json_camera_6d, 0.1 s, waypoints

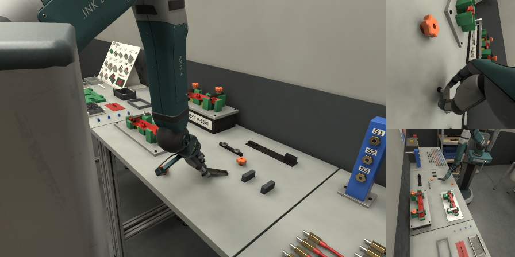R 37 126 765, 56 71 43, -17 -41 89, 18, tips 15 24 124, 15 70 126, 6 44 74. Base. Camera 445, 3 -91 -42
{"arm": {"position": [0.037, 0.126, 0.765], "rotation": [-0.813, 0.572, 0.113, -0.168, -0.414, 0.894], "gripper": 0.018, "thumb": [0.015, 0.024, 0.124], "index": [0.015, 0.070, 0.126], "middle": [0.006, 0.044, 0.074]}, "base": [0.000, 0.000, 0.000]}

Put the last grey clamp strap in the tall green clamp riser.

{"arm": {"position": [0.053, 0.130, 0.770], "rotation": [-0.796, 0.591, 0.128, -0.165, -0.416, 0.894], "gripper": 0.019, "thumb": [0.015, 0.024, 0.124], "index": [0.015, 0.069, 0.126], "middle": [0.007, 0.044, 0.074]}, "base": [0.000, 0.000, 0.000]}
